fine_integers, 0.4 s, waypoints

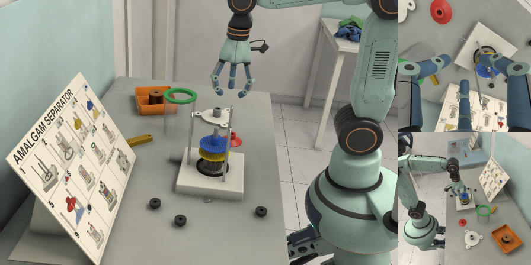R 332 -53 231, 1 1 -100, 13 99 1, 49, tips 0 -32 146, 28 17 146, -28 16 146. Base. Camera 487 968 685, -6 -86 -51, -100 3 7
33175,-5271,23076,2087,31300,181,4903,0,-3220,14597,2831,1653,14608,-2821,1624,14647,0,0,0

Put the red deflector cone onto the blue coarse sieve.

30013,-13978,9823,2083,31325,14,4921,0,-3229,14596,2790,1620,14601,-2799,1603,14641,16,-10,0
